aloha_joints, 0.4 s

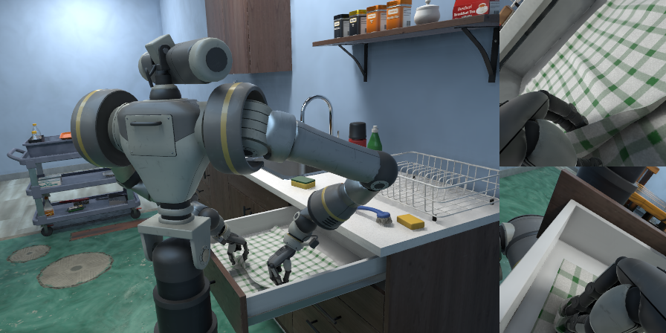R joints 58 55 -110 105 101 -51 -86, 259 -191 803, -14 -10 -98, -57 82 0, 0, tips 12 30 105, 20 39 104, 5 38 105, -8 36 47, -18 35 43. L joints 54 30 -109 105 4 -53 74, 383 3 789, 3 5 -100, -80 60 1, 22, tips 13 -22 104, 20 -57 106, 5 -57 105, -8 -34 55, -18 -33 50. Torso joints 323. Camera -672 -493 1425, 90 37 -25, 36 -93 -6
[0.943, 0.522, -1.909, 1.837, 0.078, -0.931, 1.289, 0.28, 0.013, -0.022, 0.104, 0.020, -0.057, 0.106, 0.005, -0.057, 0.105, -0.008, -0.034, 0.055, -0.018, -0.033, 0.050, 1.020, 0.958, -1.913, 1.826, 1.769, -0.884, -1.508, 0.00, 0.012, 0.030, 0.105, 0.020, 0.039, 0.104, 0.005, 0.038, 0.105, -0.008, 0.036, 0.047, -0.018, 0.035, 0.043, 0.323]

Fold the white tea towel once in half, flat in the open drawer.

[0.973, 0.565, -1.903, 1.816, 0.113, -0.863, 1.258, 0.28, 0.013, -0.022, 0.104, 0.020, -0.057, 0.106, 0.005, -0.057, 0.105, -0.008, -0.034, 0.056, -0.018, -0.033, 0.051, 1.020, 0.958, -1.913, 1.826, 1.769, -0.884, -1.508, 0.00, 0.015, 0.058, 0.093, 0.015, 0.027, 0.099, 0.003, 0.026, 0.098, -0.008, 0.036, 0.047, -0.018, 0.035, 0.043, 0.323]
